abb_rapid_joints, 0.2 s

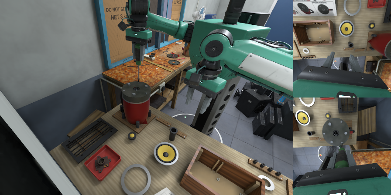R joints 104 24 -83 93 103 -102 -141, 573 -56 364, 1 0 -100, 53 -85 1, 29. L joints 96 58 -80 116 -81 102 -110, 505 284 297, 0 0 -100, 20 -98 0, 50. Torso joints 598. Base. Camera 837 516 602, -39 -69 -61, -88 46 4
T_ROB_R: MoveAbsJ [104.3,23.7,-82.9,92.8,103.1,-101.8,-141.0], vmax, fine, tool0;
T_ROB_R: g_MoveTo 29.0;
T_ROB_L: MoveAbsJ [96.3,58.3,-80.3,115.5,-80.6,102.0,-110.1], vmax, fine, tool0;
T_ROB_L: g_MoveTo 50.2;
Set_torso [598.5];
Set_base [0.0,0.0,0.0];

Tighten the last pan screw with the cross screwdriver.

T_ROB_R: MoveAbsJ [104.0,23.7,-82.9,92.6,103.4,-101.9,-141.0], vmax, fine, tool0;
T_ROB_R: g_MoveTo 0.0;
T_ROB_L: MoveAbsJ [96.3,58.3,-80.3,115.5,-80.6,102.1,-110.1], vmax, fine, tool0;
Set_base [0.0,-0.1,0.0];
